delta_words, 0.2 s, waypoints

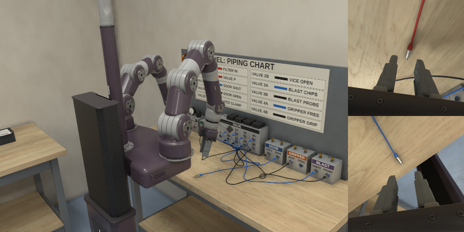R 98 663 1347, -25 97 -4, 15 0 -99, 32. L 1 742 1693, 25 94 -22, 65 1 76, 32. Base. Camera 802, -2 34 94, 100 6 0

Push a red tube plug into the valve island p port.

R left 42 up 3 near 2 ccw 11 L right 0 B500500500
